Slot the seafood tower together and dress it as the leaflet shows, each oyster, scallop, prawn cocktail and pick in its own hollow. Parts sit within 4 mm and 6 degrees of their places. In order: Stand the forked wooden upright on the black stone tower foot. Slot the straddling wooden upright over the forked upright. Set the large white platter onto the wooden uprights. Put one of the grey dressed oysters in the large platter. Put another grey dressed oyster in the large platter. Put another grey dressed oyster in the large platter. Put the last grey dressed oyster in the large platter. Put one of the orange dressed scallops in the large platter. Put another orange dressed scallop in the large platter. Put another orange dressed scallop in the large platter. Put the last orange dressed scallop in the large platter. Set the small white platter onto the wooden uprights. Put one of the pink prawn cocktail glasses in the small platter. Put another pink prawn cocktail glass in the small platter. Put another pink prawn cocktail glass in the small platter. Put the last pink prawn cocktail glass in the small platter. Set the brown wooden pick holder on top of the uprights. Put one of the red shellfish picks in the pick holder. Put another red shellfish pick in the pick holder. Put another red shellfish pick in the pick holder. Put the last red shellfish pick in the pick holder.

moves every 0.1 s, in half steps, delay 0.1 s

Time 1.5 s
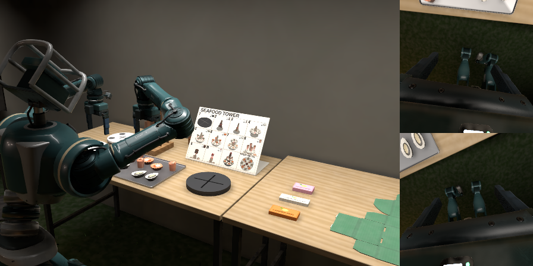C519 R450624596500600500577500436110e484586532 L389628634500600500577500436110e322601656

hold
R511504510503498498500 L500500516503500498500e489494497
R528512523510496494500 L498500540506502494500e470484492
R546522538519494489500 L497498569508504490500e459480490
R560528550524492486500 L499496592512504488500
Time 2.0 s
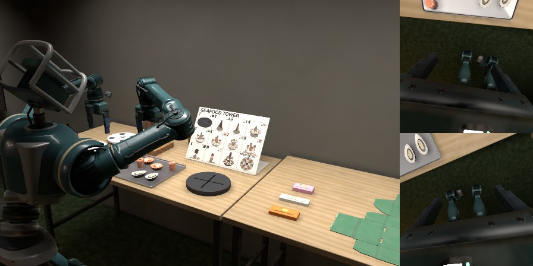C519 R454625600503600505578501437110e484587531 L389628640503600503576500435110e320599655

R569532557526492485500 L500494602515504486500
R573532557527492484500 L501492607517504485500
R573530557529490483500 L501488607517504485500
R570528556529490483500 L501490604517504485500e481506495
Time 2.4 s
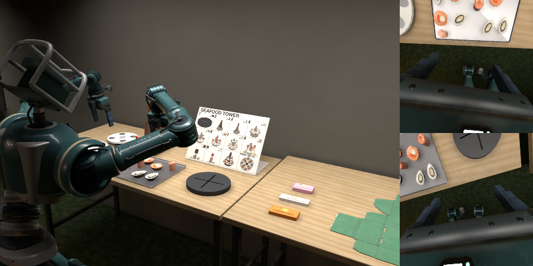C519 R469632612514596525582503443110e487593529 L389627663513598513574499432110e312600654

R570528556529490483500e512526486 L502492606516504484500
R570528556529492483500 L503492607517504485500
R570526556529492483500 L507492605517504485500
R575526555529490483500 L509492602517504485500e508518505
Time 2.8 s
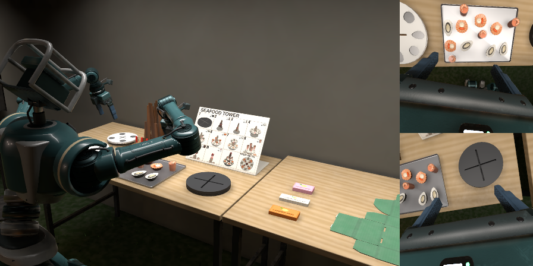C519 R485637624523586545586503449110e490599526 L390625685525594524571499430110e309601654

R573522557529490483500 L509490597515506486500
R573524559529492483500 L508490600516506484500
R569524557527492484500 L507492598516504484500
R562524549524492486500 L504496589513502487500
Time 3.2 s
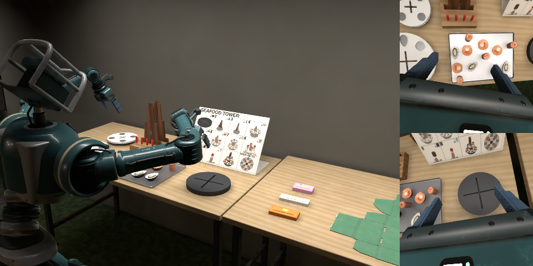C519 R501643636530572563590502456110e492607525 L391623707536588532568499427110e312604655

R551518539521494488500 L502494571511502491500
R540512528515496491500 L502494555509502492500
R522506517510496494500 L502496534506502494500
R509502507
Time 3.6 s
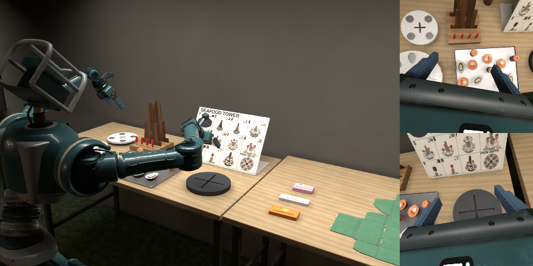C519 R511646644532560573592500460110e492613527 L392622722542583538567500426110e316605656

hold
hold
hold
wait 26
R501492502e499486503 L500492500e499488498
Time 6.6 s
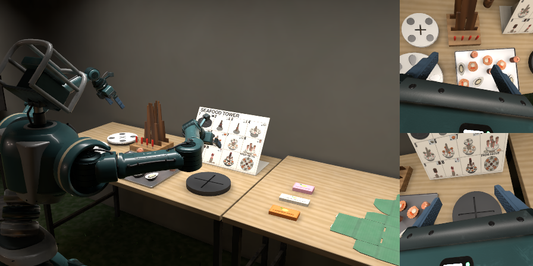C519 R511646644532559574592499461110e492614527 L392622722543582538567500426110e316605656

R501480502e499474503 L500480500e499476498
R500466500e500468500 L500466500e500468500
R499456498e500460500 L500456500e500460500
R499448498e500452500 L500448500e502452499
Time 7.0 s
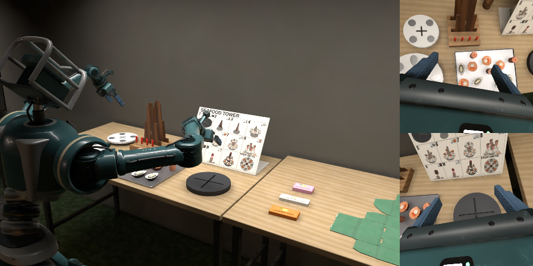C519 R511642644532559574592499461110e492609527 L392617722543582538567500426110e316601656

R500452500e500454500 L500454500e502456499
R500458500e500460500 L500458500e500462500
R500462500e500460500 L500460500e500460500
R500464500e500462500 L502464499e498462501
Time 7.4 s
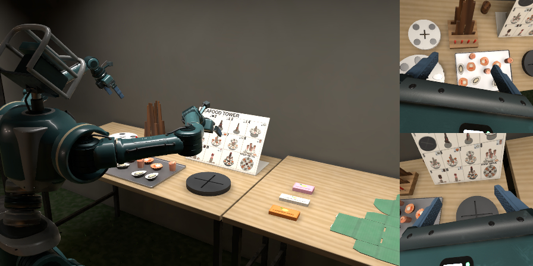C519 R511631644532559574592499461110e492599527 L392607722543582538567500426110e317591656

R500458500e500458500 L500458500e500460500
R500458500e500458500 L500458500e500458500
R500460500e500460500 L500460500e497458499
R500458500e500458500 L500458500e500456500
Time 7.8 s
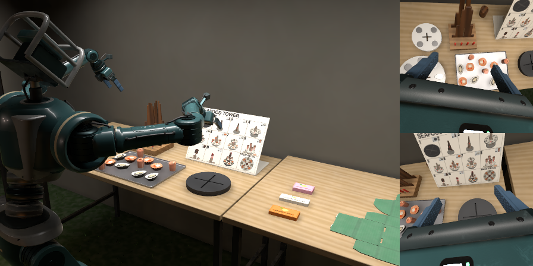C519 R511622644532559574592499461110e492590527 L392598722543582538567500426110e317582656

R500456500e500456500 L500458500e500458500
R500458500e500458500 L500460500e500460500
R500462500e500460500 L500462500e498460501
R500468500e500462500 L500468500e496462500
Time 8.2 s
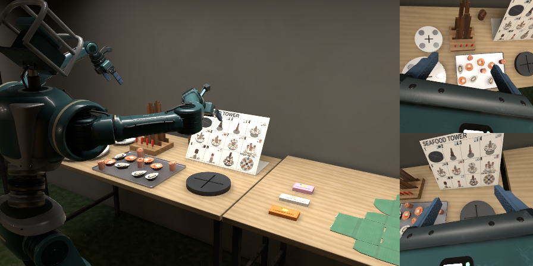C519 R511613644532559574592499461110e492581527 L392589722543582538567500426110e317573656

R500480500e500472500 L500478500e496472500
hold
hold
hold
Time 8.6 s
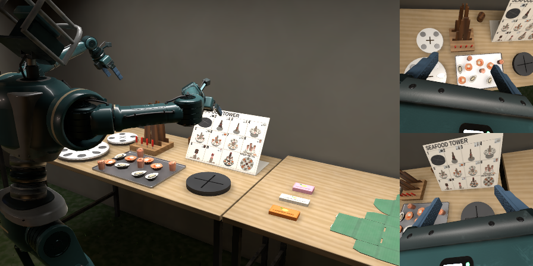C519 R511608644532559574592499461110e492575527 L392584722543582538567500426110e316567656

R500496500
hold
B501501499
B509504491
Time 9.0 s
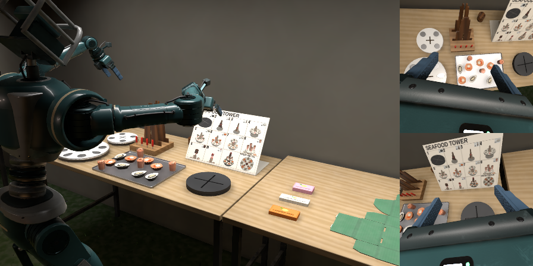C519 R511608644532559574592499461110e492575527 L392584722543582538567500426110e316567656

B523510478
B538516465
B547520456
B549521454
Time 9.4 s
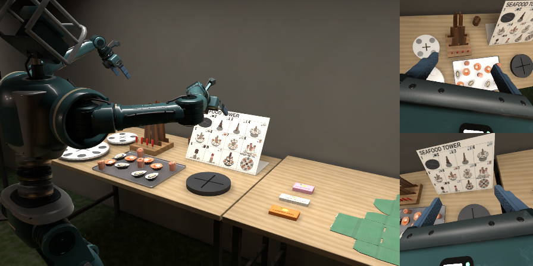C519 R520608644536559572589499455110e494575528 L406584729545582536562500422110e326567668

R500500500 B545519457
B536515465
B523510478
hold
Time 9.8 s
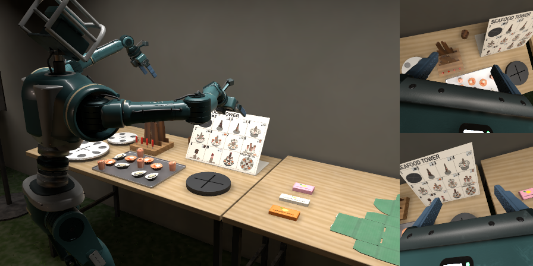C519 R540609644545559567583499444110e499575532 L438585743549582529552500414110e351567692

B500500499
B499499500
B502500498
B504502497
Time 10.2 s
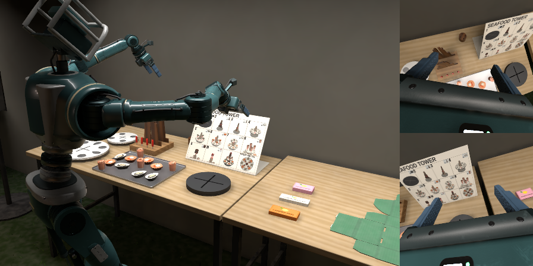C519 R542608643546559566582499443110e500575532 L441584743550582529550500414110e354567694

B505503496
B505503495
B505502495
B506502494
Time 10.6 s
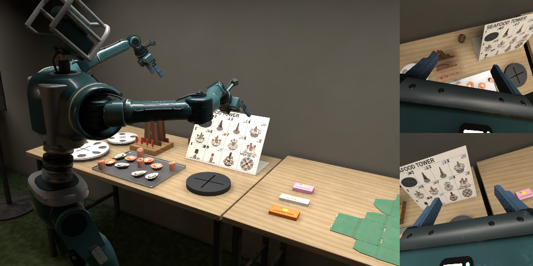C519 R544608643547559566582499442110e500575533 L444584745550582528550500413110e356567696

B507503493
B508504493
B508504493
B508504492
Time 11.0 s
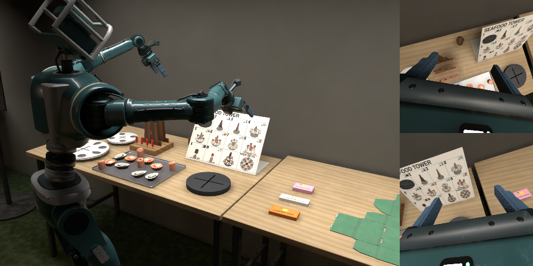C519 R547608643548559565580499441110e501575533 L449584746550582527548500412110e360567699

B509504491
B509504491
B510504491
B510504491
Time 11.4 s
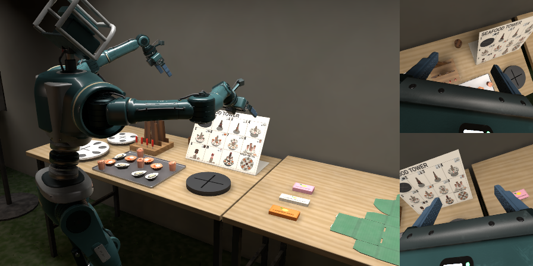C519 R551608642550559563579499439110e502575534 L456584748551582526546500411110e366567703

B510504491
B509505491
B509505490
B510504490
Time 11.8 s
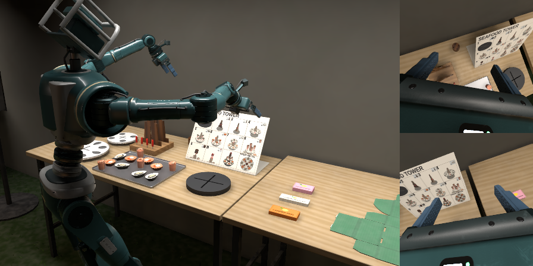C519 R556609641552559562577499436110e503575534 L463584750552582524543500410110e372567708

B510504491
B509504491
B509504492
B509504492
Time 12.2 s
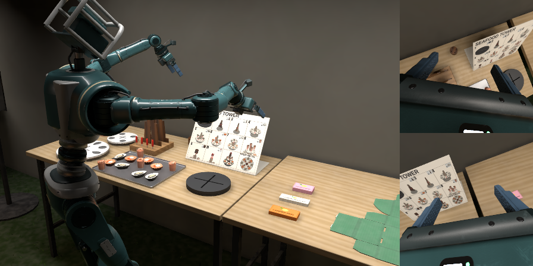C519 R560609640553559560575499434110e505575535 L471584751552582523540500409110e378567712

B508504492
B507504492
B507503493
B506503494
